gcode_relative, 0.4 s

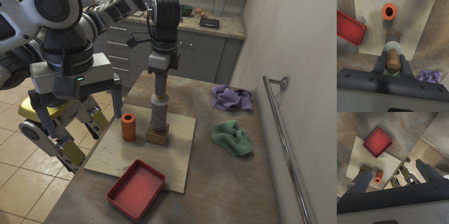R 386 -329 297, 0 0 -100, -67 -74 0, 110. L 456 -80 236, 0 0 -100, -3 100 0, 31. Base. Camera 594 -552 572, -17 73 -66, 95 29 8

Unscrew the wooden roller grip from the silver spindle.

T2 G91 G1 X-0.4 Y-0.1 Z0.1 A-0.3 B0.1 C45.7 S21.9
